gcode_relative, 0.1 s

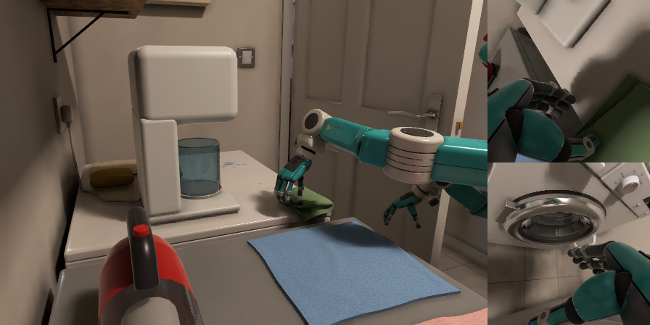R 261 -144 752, -7 0 -100, 100 0 -7, 63, tips 10 -8 81, 14 69 82, 3 70 83, -8 70 80, -19 69 68. L 497 117 888, -6 -15 -99, -65 -74 16, 36, tips 10 -8 82, 14 -54 83, 2 -54 83, -8 -54 80, -19 -56 72. Camera 293 816 1169, 40 -88 -27, -91 -41 0

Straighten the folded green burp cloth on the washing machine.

T2 G91 G1 X-6.8 Y-8.0 Z5.5 A2.8 B-1.3 C0.5 S36.0
